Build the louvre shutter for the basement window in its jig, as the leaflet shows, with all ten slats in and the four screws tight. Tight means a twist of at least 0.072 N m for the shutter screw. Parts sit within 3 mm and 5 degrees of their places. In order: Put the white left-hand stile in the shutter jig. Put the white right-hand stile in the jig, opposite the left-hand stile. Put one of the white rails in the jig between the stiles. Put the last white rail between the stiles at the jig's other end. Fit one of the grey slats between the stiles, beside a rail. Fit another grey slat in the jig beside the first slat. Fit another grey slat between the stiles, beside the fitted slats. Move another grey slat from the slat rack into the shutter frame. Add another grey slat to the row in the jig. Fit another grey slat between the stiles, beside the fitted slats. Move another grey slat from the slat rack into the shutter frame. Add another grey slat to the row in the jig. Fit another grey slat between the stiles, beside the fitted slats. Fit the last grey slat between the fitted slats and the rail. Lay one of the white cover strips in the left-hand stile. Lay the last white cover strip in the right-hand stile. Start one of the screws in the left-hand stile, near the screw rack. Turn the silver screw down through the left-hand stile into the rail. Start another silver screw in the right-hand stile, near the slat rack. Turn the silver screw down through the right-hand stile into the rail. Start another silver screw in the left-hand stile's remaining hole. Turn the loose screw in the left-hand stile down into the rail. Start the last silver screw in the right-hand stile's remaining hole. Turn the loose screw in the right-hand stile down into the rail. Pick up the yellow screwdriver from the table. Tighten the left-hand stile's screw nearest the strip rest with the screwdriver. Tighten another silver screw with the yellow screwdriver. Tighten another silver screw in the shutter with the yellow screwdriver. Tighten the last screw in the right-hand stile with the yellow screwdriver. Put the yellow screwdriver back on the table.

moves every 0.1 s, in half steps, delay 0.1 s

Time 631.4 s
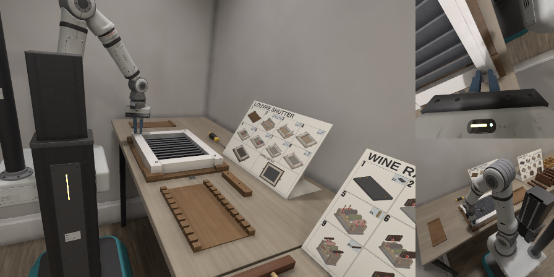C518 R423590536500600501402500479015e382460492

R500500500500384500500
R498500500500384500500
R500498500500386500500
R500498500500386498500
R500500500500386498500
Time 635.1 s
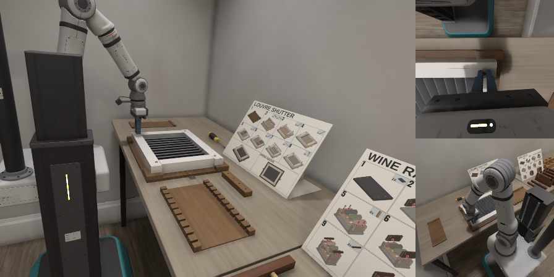C518 R423590537500600500449500586007e382460492

R500500500500574500500
R500500500500594500500
R500500500500604500500
R500500500500606500500
R500500500500606500500
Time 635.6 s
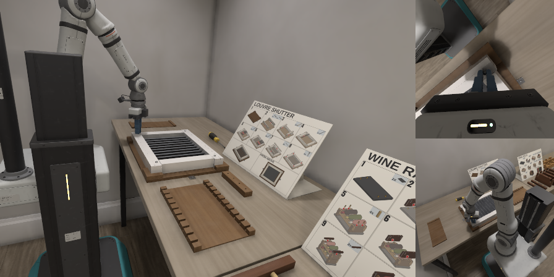C518 R424590537500600500522500598008e382460492

R500500500500606502500
R500500500500606502500
R500500500500608500500
R500500500500608500500
R500500500500606500500
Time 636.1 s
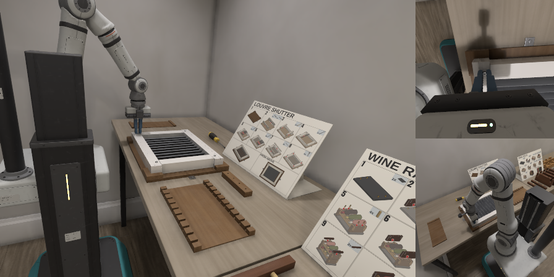C518 R424590536500600501592500538007e382460492

R500500500500606502500
R500500500498602500500
R500500500500578500500
R500498500500552500500
R500498500500540502500
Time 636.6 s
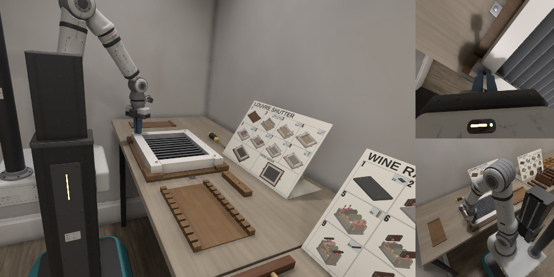C518 R424590536500600501591500459007e382460492

R500498500500536502500
R500498500500536500500
R500498500500534498500
R500500500500486500500
hold
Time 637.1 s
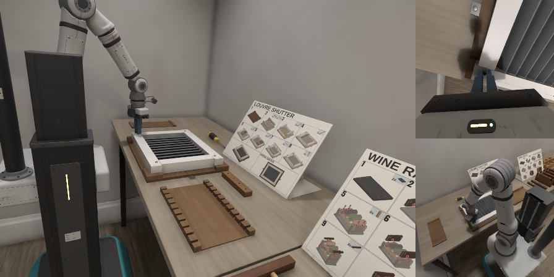C518 R424590536500600500575500434008e382460492

hold
hold
hold
R500500500500500500514
R500500500500500500507
hold
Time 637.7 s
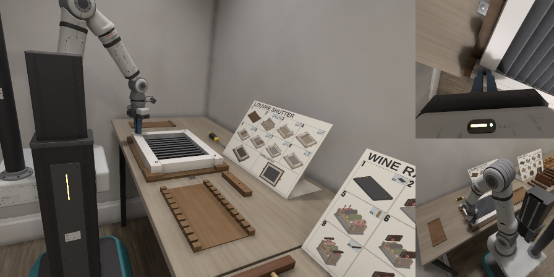C518 R424590536500600501583501444008e383460492

hold
hold
hold
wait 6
R500486500
R504470501
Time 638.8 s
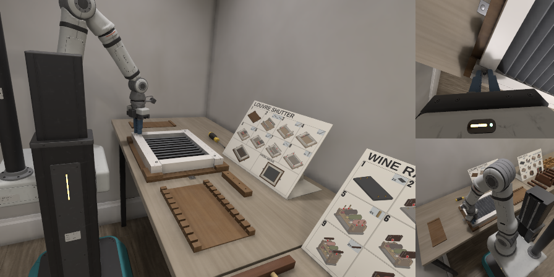C518 R424590536500600501583501444015e383460492

R511454502498498500500
R523446502498494500539
R543448504494484499500
R562456503491476497500
R574464505489472498500
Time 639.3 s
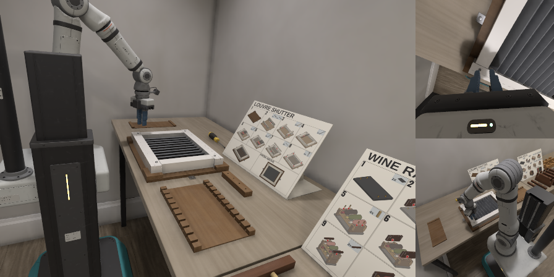C518 R430578536500600498587499450026e379459488

R580466504489472498500
R582466502489472498500
R582466502489470496500
R580464504489470496500
R580466504487472496500
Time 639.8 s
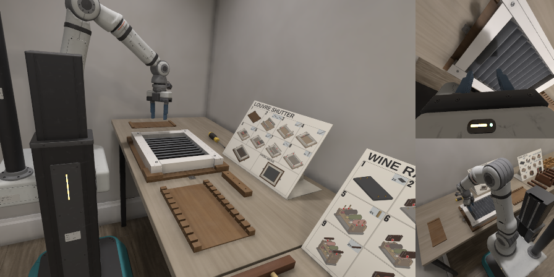C518 R451569537504599489597494475054e387461493

R574470503489474498500
R562474503491478497500
R545478502493482497500
R533484502495488497500
R518492501498494498500
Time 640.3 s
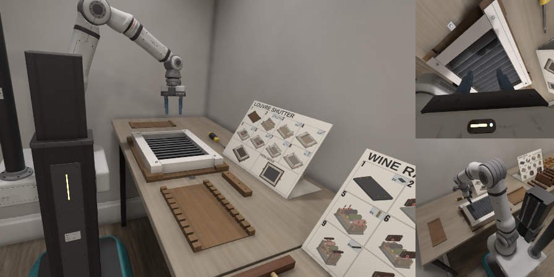C518 R467562537508598482599491495054e395463497

hold
hold
hold
B503500500
B512500500
B525500500
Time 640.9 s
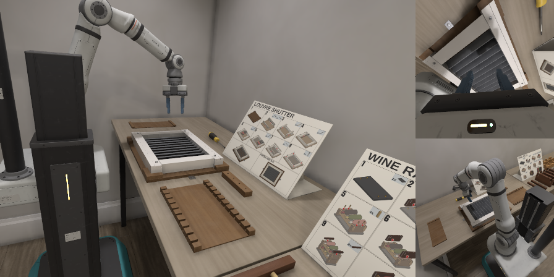C518 R468561537509598482599490497054e395464498

B536500500
B543500500
B545500500
B543500500
B537500500
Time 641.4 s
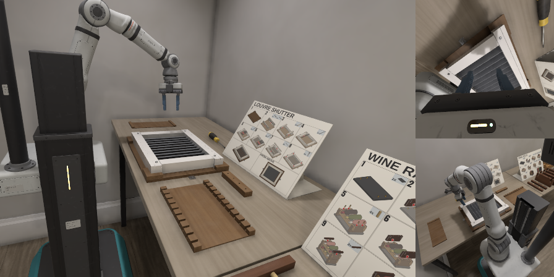C518 R460561554509598482599490497054e387464514

B527500500
B514500500
hold
R501500496
hold
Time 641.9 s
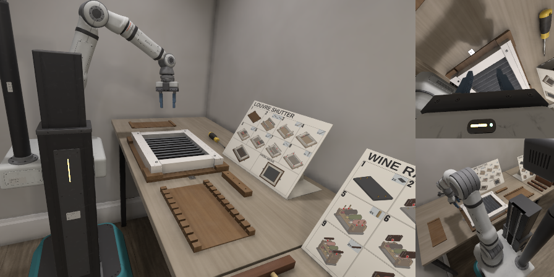C518 R455561564509598482599490497054e382464525

hold
hold
hold
hold
hold
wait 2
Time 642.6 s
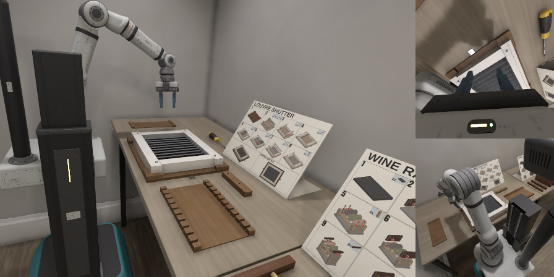C518 R455561564509598482599490497054e382464525

R513504506494498499500
R531510513487494498500
R551520521479492498500
R562522527473490497500
R573526532467488498500
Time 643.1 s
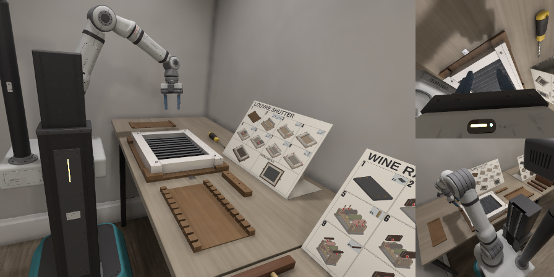C518 R461563566510596474599489501054e388466530

R581526532465486496500
R583528534465486496500
R583526534465486496500
R583528534464486494500
R583528534464484494500
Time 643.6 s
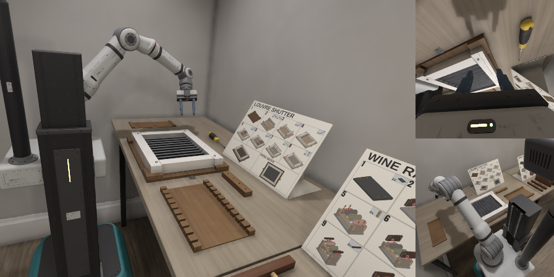C518 R483570575517582446598491517054e407483549

R583528534464484494500
R583528534465486496500
R581532530467486496500
R574538525469486495500
R564550515475488496500
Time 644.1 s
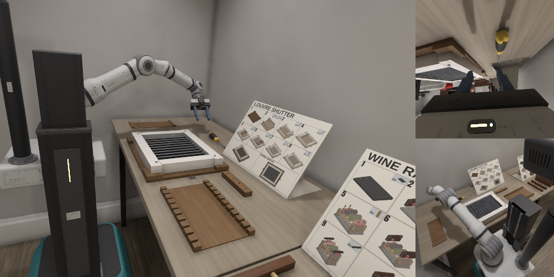C518 R505578583527562426595496531054e422510565

R556562504479490496500
R544566494483492497500
R533564490487494498500
R525550489492496499500
R517536491496498499500
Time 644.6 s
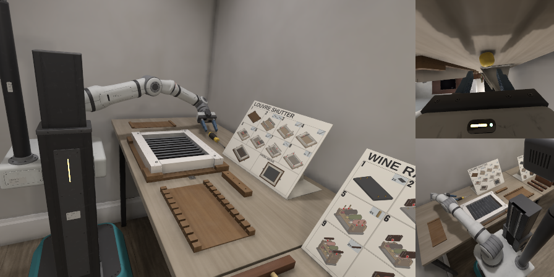C518 R516594583533549419593500538054e430535571

R509518496498498498500
hold
R500500500
hold
hold
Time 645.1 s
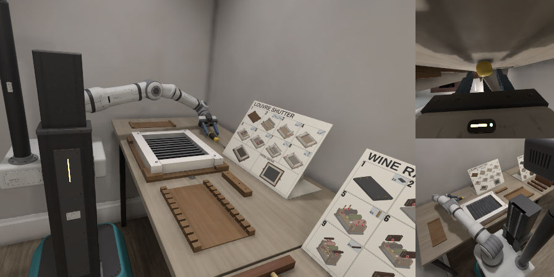C518 R518597582534547419592500539054e431540571

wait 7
R500500500500500500489
R502502500
R502504498
R503506495
R503508495
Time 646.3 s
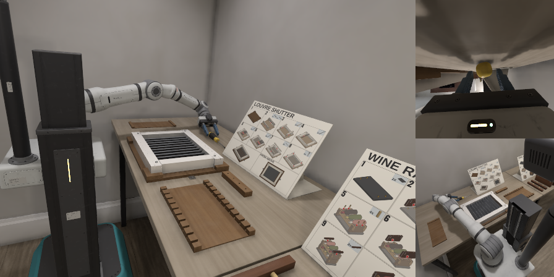C518 R518598582534547419592500539054e431541571

R503508495
R503510495
R501508496
R502506498
R502504500
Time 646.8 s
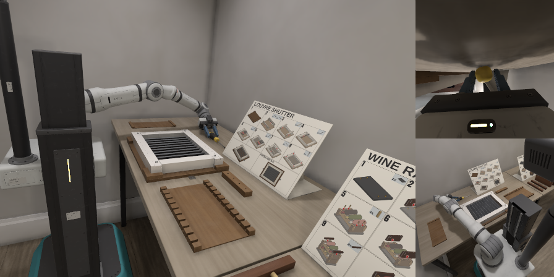C518 R519600581534547419592500539043e432542571

R502504500
hold
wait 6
R498500500
hold
hold
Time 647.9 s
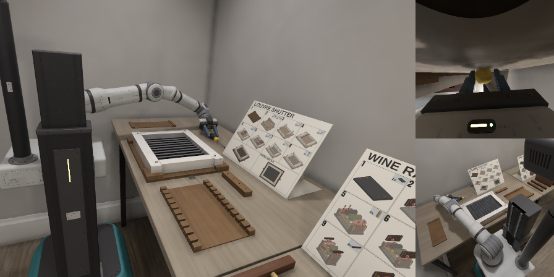C518 R519601581534547419592500539043e432542571

hold
hold
R500500500500500500460
R500500500500500500460
R500500500500500500460
R500500500500500500462
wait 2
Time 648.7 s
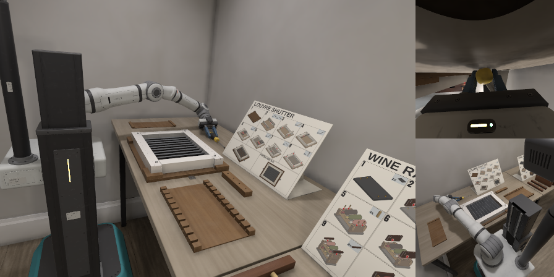C518 R519601581534547419592500539033e432542571

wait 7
R498490500
R496478503
R493462505
R489452508
R485442509504500501500
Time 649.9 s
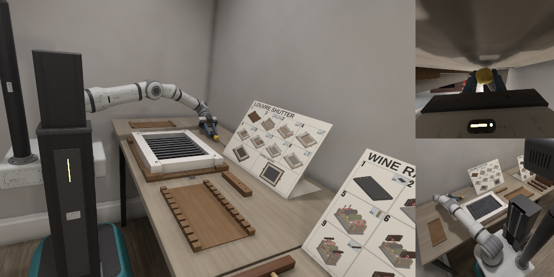C518 R518597581534548419592500539033e431539571

R481438507511500504500
R475434507518500507500
R471432507522500510500
R467430506527500513500
R466430504529500515500
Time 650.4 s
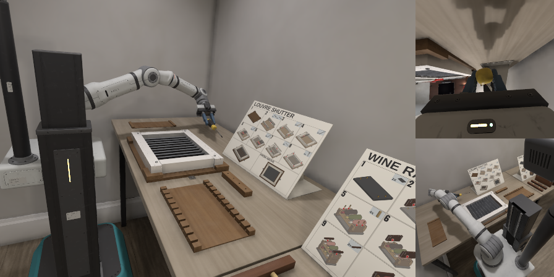C518 R513581584532558425592499539033e426521568

R465432500531500515500
R467434500531502515500
R469434497533502514500
R468436494533500514500
R470440489531500515500
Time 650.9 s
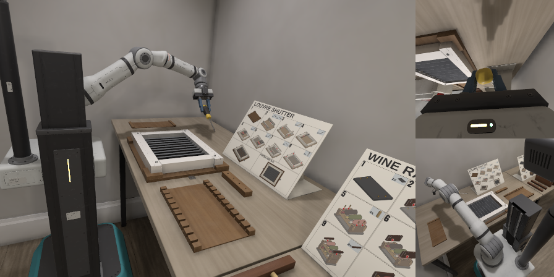C518 R504564584523580445592500539033e420500558

R472444489531500515500
R475448486531500515500
R472452483531500515500
R474456480531500513500
R476462478531500513500
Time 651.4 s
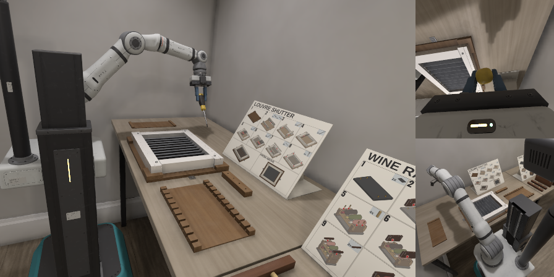C518 R498551581514594467592500539033e413485545

R475466474531500515500
R475470474533500514500
R477472474533500514500
R477474474531500515500
R479478471531500515500
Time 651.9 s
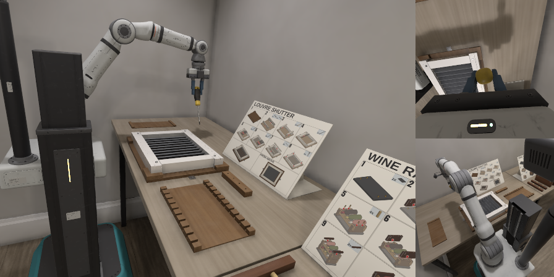C518 R490542575501600499592499539033e407476532

R478482469531500515500
R478484467531500515500
R476488468531500515500
R477500472527500513500
R478510478522500510500
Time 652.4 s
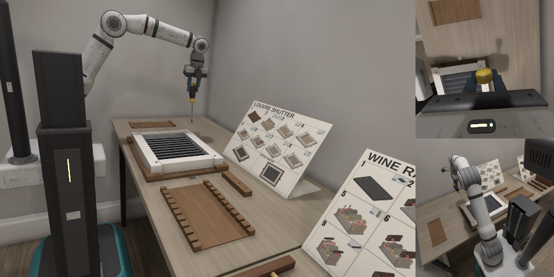C518 R484537567489596527592500539033e403471521

R480522489513500506500
R481528497507500503500
R484526503
R490522502
R494512501
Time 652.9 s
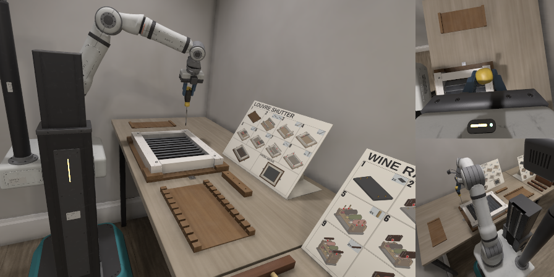C518 R480542564484591538592500539033e400469518

hold
hold
hold
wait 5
R500500500500496500500
R500502500500490500500
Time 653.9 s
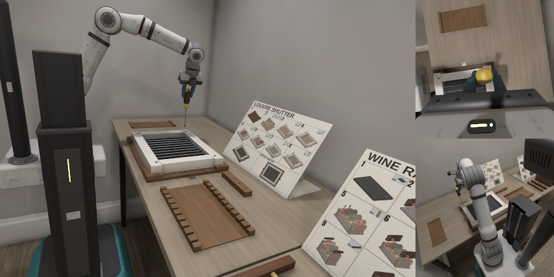C518 R478544565484591538592500539033e400469518

R502506500502484502500
R502506500502478500500
R502506498502476500500
R500508498500474500500
R500508498500474500500
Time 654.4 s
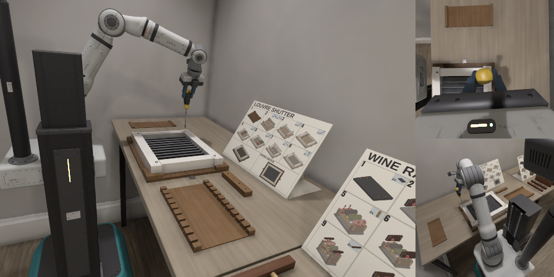C518 R479545565479591536586499551033e403471519

R500508500502474500500
R500506500502476502500
R500506500502478500500
R500504500500484500500
R500502500500488500500
